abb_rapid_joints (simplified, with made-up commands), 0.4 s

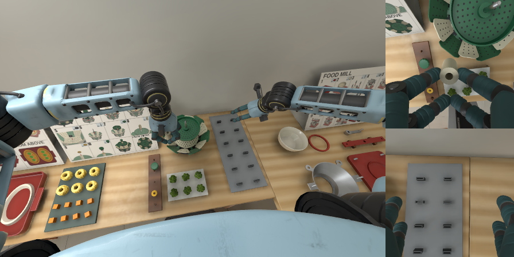R joints 98 72 -123 114 -120 49 -37, 495 -319 174, 42 1 -91, 4 -100 0, 112, tips 18 -66 131, 19 65 131, -19 65 132, -19 -65 131. L joints 86 27 -95 108 -95 85 -15, 398 38 230, -1 1 -100, -13 -99 -1, 15, tips 19 15 131, 19 -17 131, -19 -6 128, -19 8 128. Torso joints 834. Base. Head -9 57. Camera 123 -12 700, 53 -8 -84, -15 -99 0
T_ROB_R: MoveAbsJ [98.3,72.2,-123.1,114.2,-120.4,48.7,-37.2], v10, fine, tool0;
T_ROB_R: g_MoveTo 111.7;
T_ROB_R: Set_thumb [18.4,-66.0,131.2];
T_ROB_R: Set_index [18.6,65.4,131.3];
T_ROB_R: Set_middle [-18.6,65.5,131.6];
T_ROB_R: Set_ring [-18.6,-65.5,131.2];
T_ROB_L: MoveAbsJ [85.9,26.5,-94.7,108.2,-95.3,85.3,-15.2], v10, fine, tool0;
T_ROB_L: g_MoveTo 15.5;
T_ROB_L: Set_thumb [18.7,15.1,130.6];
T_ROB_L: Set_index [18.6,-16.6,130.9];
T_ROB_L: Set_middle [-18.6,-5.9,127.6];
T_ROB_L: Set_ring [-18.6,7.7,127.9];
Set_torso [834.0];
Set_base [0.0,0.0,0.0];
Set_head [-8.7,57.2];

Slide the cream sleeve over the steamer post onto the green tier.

T_ROB_R: MoveAbsJ [98.3,72.2,-123.1,114.3,-120.4,48.7,-37.2], v10, fine, tool0;
T_ROB_R: Set_thumb [18.4,-65.6,131.2];
T_ROB_R: Set_index [18.6,66.0,131.7];
T_ROB_R: Set_middle [-18.6,65.9,131.4];
T_ROB_R: Set_ring [-18.6,-65.9,131.6];
T_ROB_L: MoveAbsJ [86.1,13.7,-93.2,88.9,-93.8,85.8,-21.7], v200, fine, tool0;
T_ROB_L: g_MoveTo 0.5;
T_ROB_L: Set_thumb [18.8,7.7,128.0];
T_ROB_L: Set_index [18.6,-4.7,126.0];
T_ROB_L: Set_middle [-18.6,-3.2,126.3];
T_ROB_L: Set_ring [-18.6,5.5,127.1];
Set_base [-0.1,0.2,0.0];
Set_head [-8.6,57.2];
